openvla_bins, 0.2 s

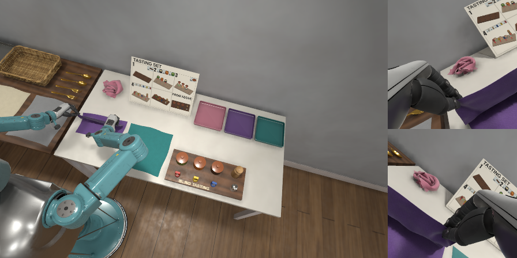R -468 -35 1265, -10 12 99, 24 -96 14, 0, tips 15 42 124, 21 49 125, 3 44 124. L -696 -91 1271, 31 22 92, -24 96 -15, 0, tips 12 -45 123, 21 -49 125, 3 -49 125. Base. Camera 2051, 10 -45 -89

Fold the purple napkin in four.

124 142 131 137 130 128 0 128 128 128 128 128 128 128 128 128 124 144 131 136 130 128 0 128 128 128 128 128 128 128 128 128 128 128 128
